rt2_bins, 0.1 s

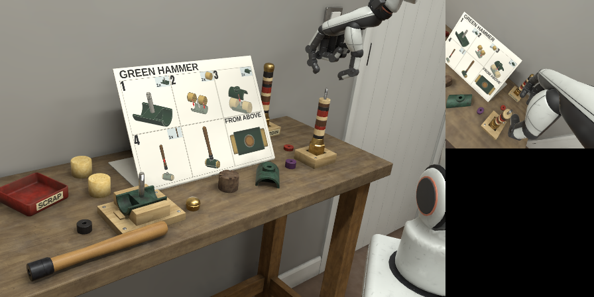R 368 -385 255, 7 5 -100, 93 -36 4, 34, tips 24 29 163, 22 107 168, 9 62 106, -14 57 93, -30 55 84. Base. Camera 242 878 561, 28 -87 -41, -94 -34 7

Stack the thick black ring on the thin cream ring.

0 128 128 128 128 128 128 90 129 117 126 129 133 127 128 128 128 128 128 128 128 128 128 128 128 128
